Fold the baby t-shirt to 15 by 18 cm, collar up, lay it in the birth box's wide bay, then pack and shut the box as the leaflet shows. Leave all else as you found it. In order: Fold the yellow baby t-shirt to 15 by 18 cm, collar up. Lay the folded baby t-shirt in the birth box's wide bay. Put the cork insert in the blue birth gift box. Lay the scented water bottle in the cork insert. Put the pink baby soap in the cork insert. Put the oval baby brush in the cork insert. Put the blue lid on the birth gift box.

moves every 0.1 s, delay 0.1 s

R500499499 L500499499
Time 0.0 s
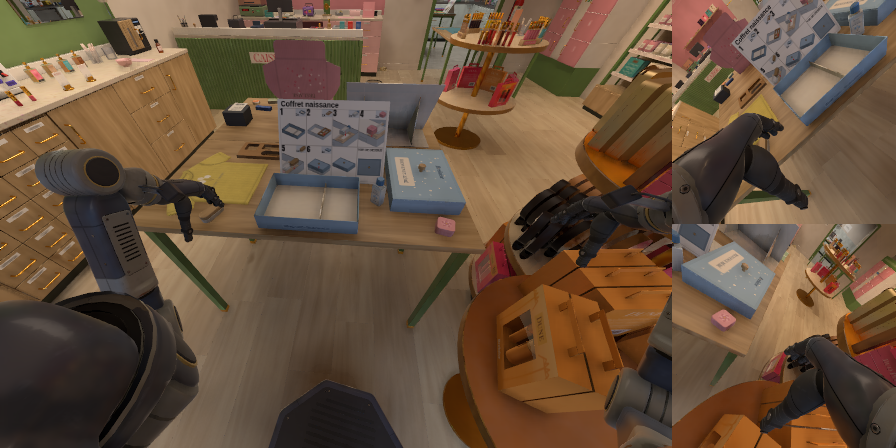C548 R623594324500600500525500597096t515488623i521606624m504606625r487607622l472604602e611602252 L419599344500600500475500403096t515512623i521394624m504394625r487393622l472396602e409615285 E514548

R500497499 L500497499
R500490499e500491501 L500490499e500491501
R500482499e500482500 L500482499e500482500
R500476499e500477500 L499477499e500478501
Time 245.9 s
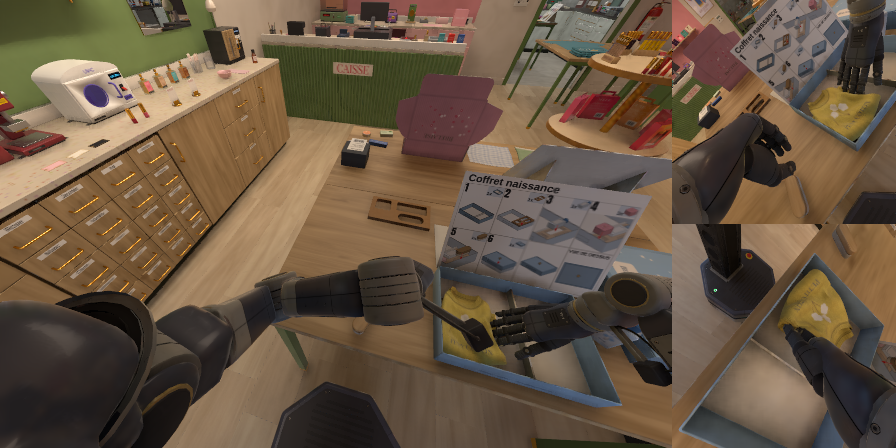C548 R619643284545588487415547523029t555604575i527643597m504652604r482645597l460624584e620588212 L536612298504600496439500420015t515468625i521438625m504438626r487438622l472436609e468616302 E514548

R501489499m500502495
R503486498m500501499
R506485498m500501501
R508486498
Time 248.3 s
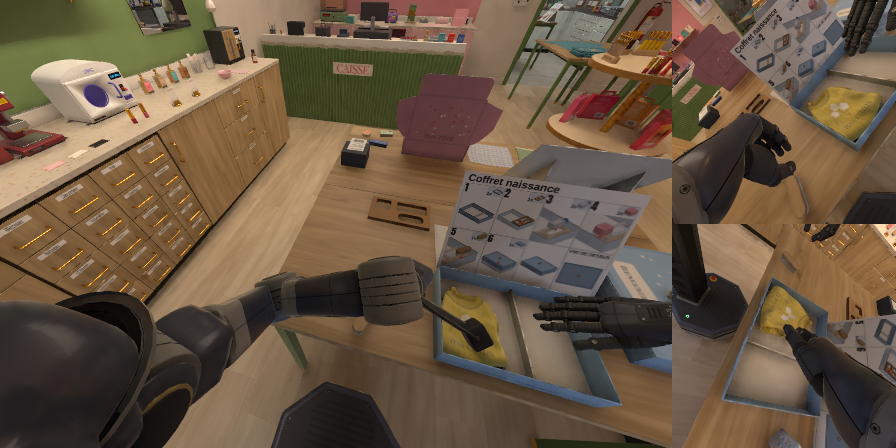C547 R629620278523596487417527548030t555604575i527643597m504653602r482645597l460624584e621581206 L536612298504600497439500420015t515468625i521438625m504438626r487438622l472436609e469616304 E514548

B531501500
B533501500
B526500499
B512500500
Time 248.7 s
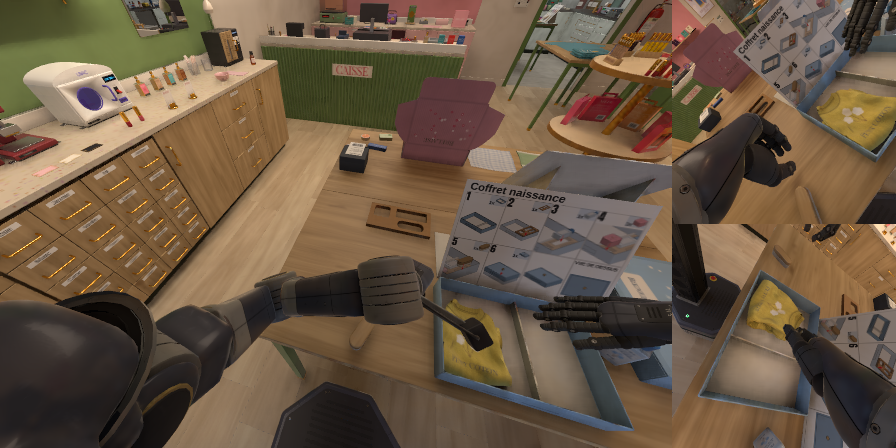C548 R629621278523596486417527548030t555604575i527643597m504653602r482645597l460624584e620581205 L536612298504600496440499420015t515468625i521438625m504438626r487438622l472436609e468616302 E514548

hold
hold
hold
hold
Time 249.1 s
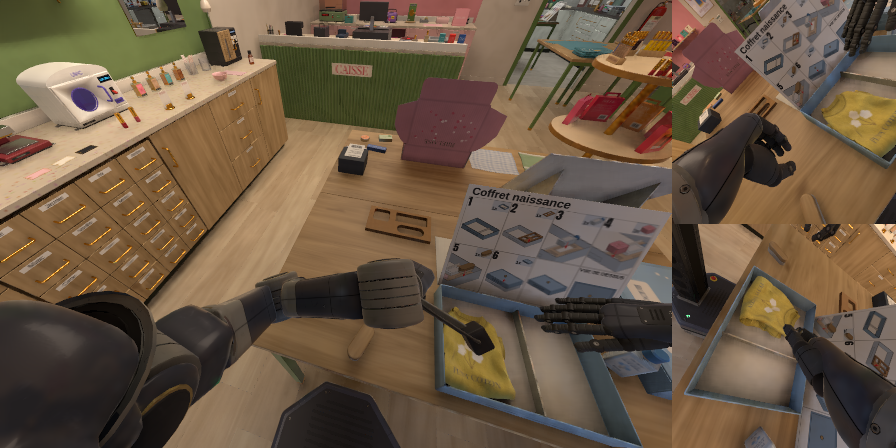C547 R629620278523596487417527549030t555604575i527643597m504653602r482645597l460624584e620581205 L536612297504600497439500421015t515468625i521438625m504438626r487438622l472436609e469616304 E514548

hold
hold
hold
hold
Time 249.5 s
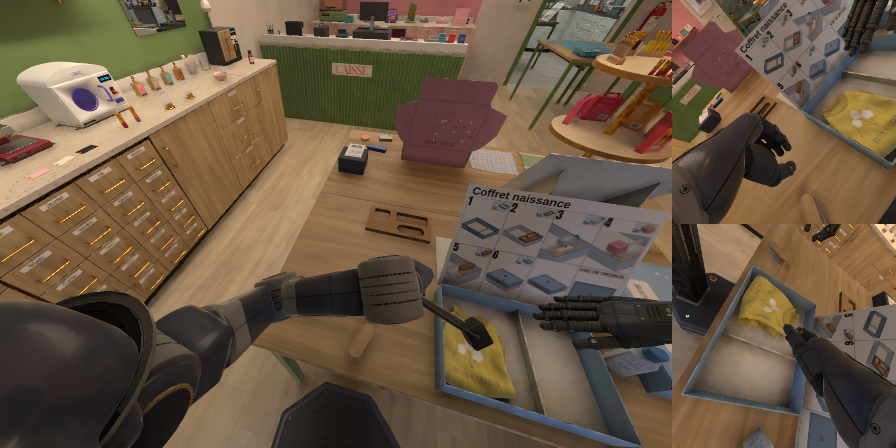C548 R629621278523596487417527548030t555604575i527643597m504653602r482645597l460624584e620581204 L536612298504600496440499420015t515468625i521438625m504438626r487438622l472436609e468616302 E514548

hold
hold
Rt511492504i499495505m500498502r500499501
Rt523467520i497488512m500489510r501494506l501499501
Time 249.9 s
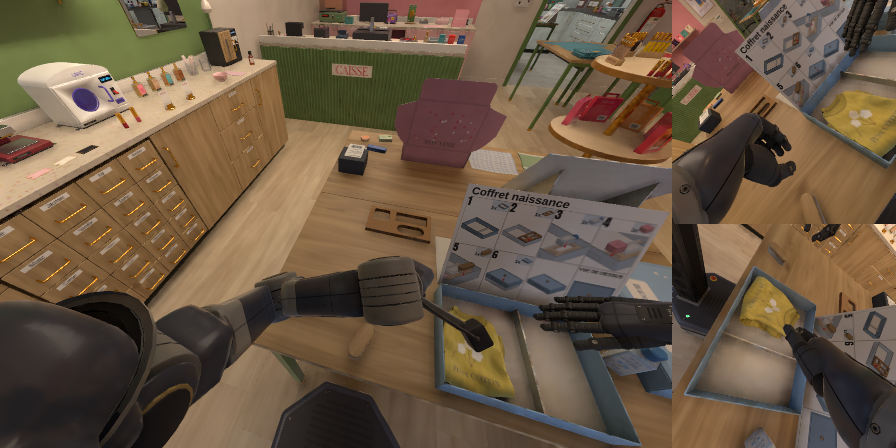C548 R629620278523596487417527548030t556604575i527643597m504653602r482645597l460624584e620581205 L536612298504600496439500420015t515468625i521438625m504438626r487438622l472436609e468616302 E514548

Rt514438538i495473522m500475518r503485513l504493508
Rt480415544i496473519m500462519r504473519l507490511
Rt441414530m500467512r504470517l510484515
Rt450444512i499486506m500479505l507489509
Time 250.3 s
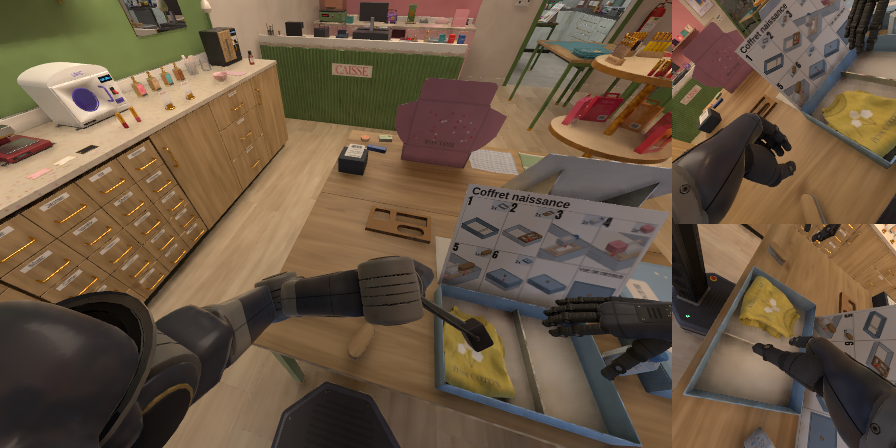C548 R629620278523596487417527548072t562531619i522616620m504621623r486624614l465617593e620581205 L536612298504600496439500420015t515468625i521438625m504438626r487438622l472436609e468616302 E514548

Rt466471499r501489504l504494505
Rt489489497l502497503
Rt493495498r500498501
R495498501500501500500t497511501i500486502m499491500r500490501l502491505 L496499500e496495507
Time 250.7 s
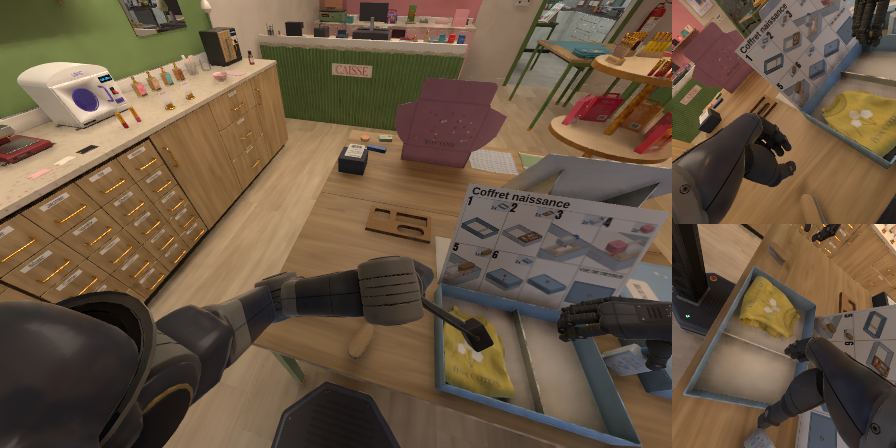C548 R629620278523596487417527548096t517489623i521606624m505607625r487608621l471606601e620581205 L536612298504600496439500420015t515468625i521438625m504438626r487438622l472436609e468616302 E514548

R489495505501504501500t498517501i500482502m499487500r500487500l501490505 L490498501e489490515
R480491510501507502500t499516501i500484501m500487500r500488500 L482497503501500500500e482485520
R470488515502510503500t500512500i500488500m500487500r500489500l500496502 L474496504501500501500e475481523
R466487517503512503500t500512500i500488500m500488500r500488500l500491503 L470495504501500502500e472482520
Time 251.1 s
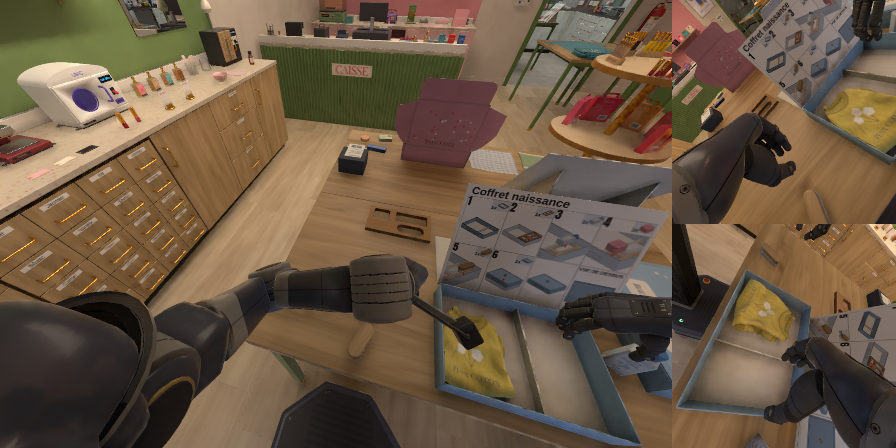C548 R623618281520597486420524555071t515505624i521588625m504594625r487594622l472596606e620582206 L531611299504600497439500420015t515468625i521438625m504438626r487438622l472436609e460610311 E514548

R466488517503513503500t500512500i500488500m500488500r500488500l500484503 L469496506e471488513
R466489518503513503500t500511500i500488500m500488500r500488500l500482502 L470496507501500501500e471493507
R465489520503513503500t500509500i500493500m500488500r500488500l500487500 L471496507e471494505
R465489521503513503500t500509500i500495500m500488500r500488500l500490500 L472496506501500501500e468491505
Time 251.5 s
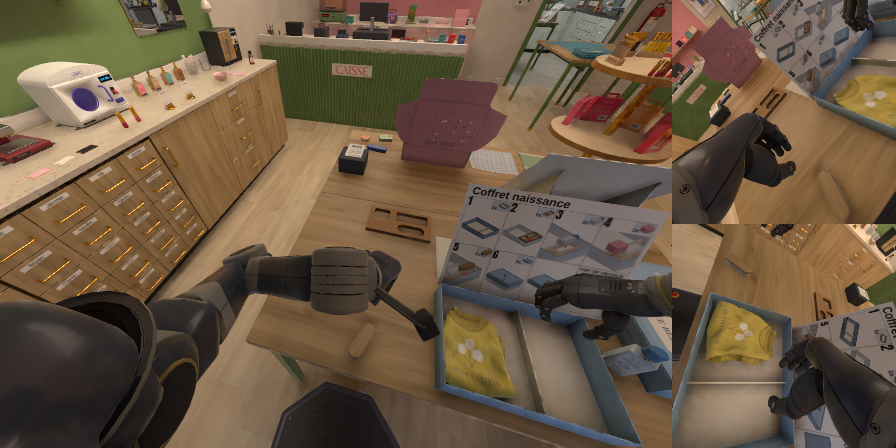C548 R608613290513598487432519570042t515518625i521573625m504578625r487579622l472578609e621583209 L518609302502600499440501420015t515468625i521438625m504438626r487438622l472436609e447606315 E514548

R466490520503513503500t500501500m500499500 L472498506e466489503
R467492520503513502500t501512497i499489498m500498499 L472498505500500502500e464489500
R468495520503513502500t500501500i500498500m500499500 L472498504e463489498
R467496520503513502500t501514496i500494498m500494499 L473498505e461488495
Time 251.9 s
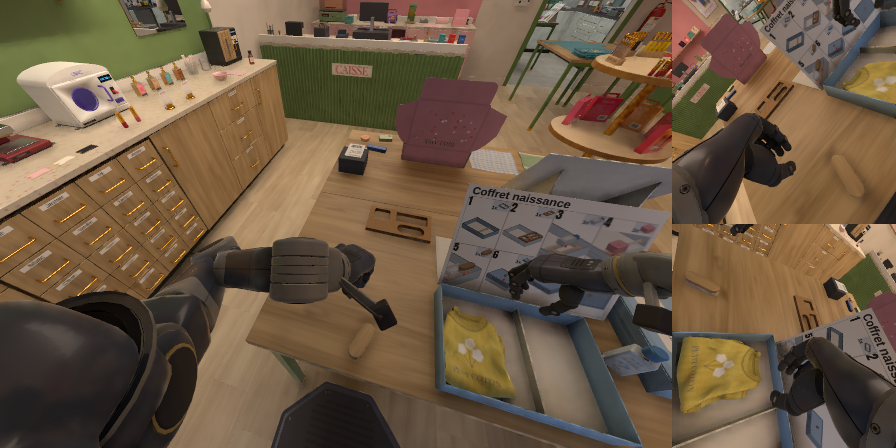C548 R594610299508599489446513583026t515528623i521565625m504572625r487569622l472571609e623583216 L506609304500600499439500420015t515468625i521438625m504438626r487438622l472436609e432601315 E514548

R467497521504513502500t500497501i500504501m500498501 L475499506e459489491
R466498522504514502500t500504499i500498500m500499500 L475498506501501500500e459488487
R465501523504514502500t499493502i500504501m500500501 L475498505e458488484
R463503525505514501500 L475498505500501500500e459488479
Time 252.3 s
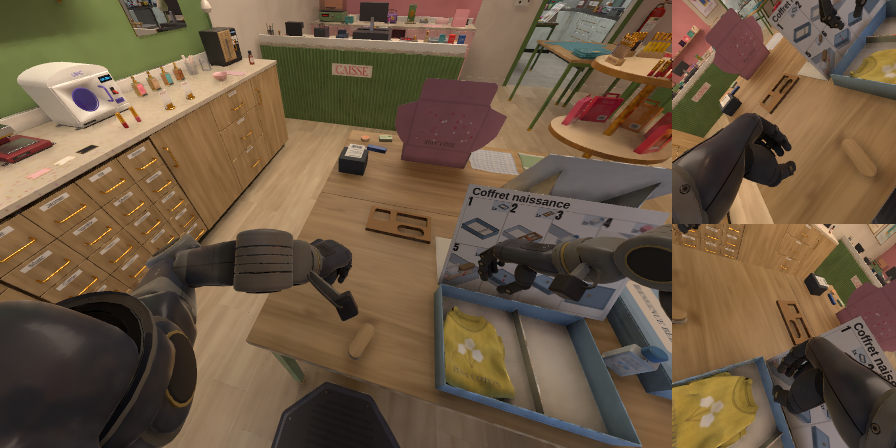C548 R579609309503600493464507593021t515531623i521565625m504568625r487569622l472571609e624582227 L495608307500600500439500421015t515468625i521438625m504438626r487438622l472436609e414596309 E514548

R463504527505514501500 L476497506500502500500e462492474
R463504528505515501500 L476498505500502500500e468500470
R466504530505515501500 L477498505e474506467
R470504531504514501500 L478498505500502500500e479507468
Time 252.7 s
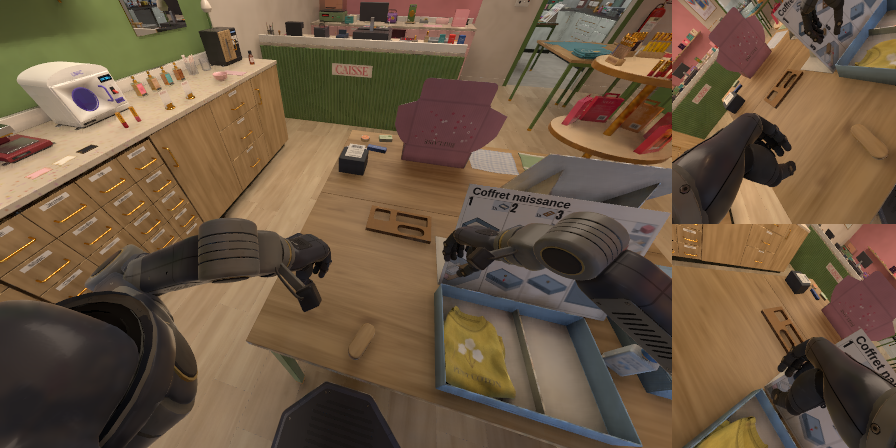C548 R563611322501600500485500599027t515526624i521568625m504568626r487569622l472571609e622581248 L485607310500600500437500422015t515468625i521438625m504438626r487438622l472436609e399595297 E514548

R474503531504513501500 L479498505
R480502531503512500500 L481499505500501500500
R487503530502511500500 L484499503500501500500
R494505529502510500500 L486500503
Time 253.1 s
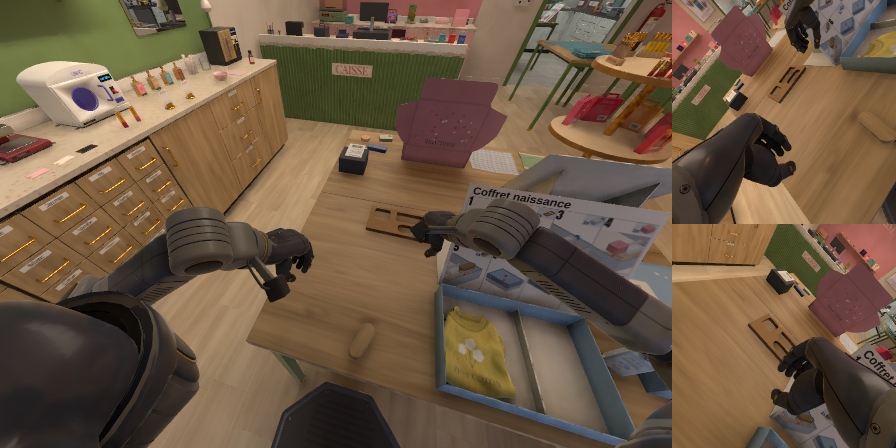C548 R553612337500600504504496600027t515526624i521568625m504568626r487569622l472571609e614581266 L476607312500600500435500424015t515468625i521438625m504438626r487438622l472436609e393598284 E514548

R500508530501510500500 L488499504
R503511534501509500500 L489498505
R504515538501508500500e484500520 L489499506
R506519540500507500500e483500519 L490500506
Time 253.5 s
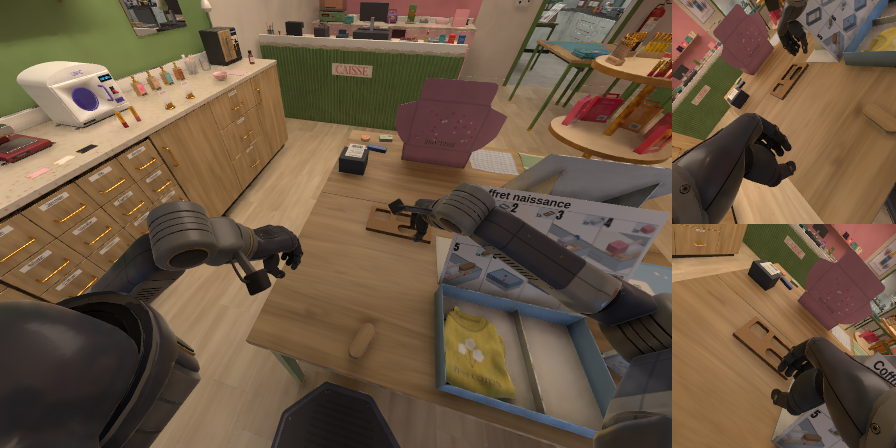C548 R553616352501600505519495598027t515526624i521568625m504568626r487569622l472571609e608582275 L471606315500600500435500424015t515468625i521438625m504438626r487438622l472436609e391600278 E514548

R509520540500506500500e483502517 L493499505
R510521538501504500500e483504515 L495499503
R509521536e483504514 L497499501
R509520532501501500500e484504512 L498499500500500500500
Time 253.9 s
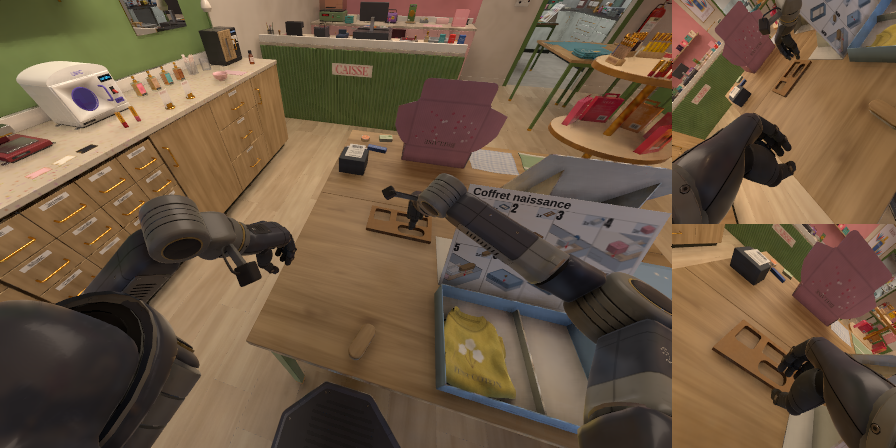C548 R557626369501600504526496596027t515526624i521568625m504568626r487569622l472571609e600583282 L468607317500600500435500424015t515468625i521438625m504438626r487438622l472436609e391600275 E514548

R509519527e486504510 L499500500
R507516520
R505512514 L500500499
R504507508
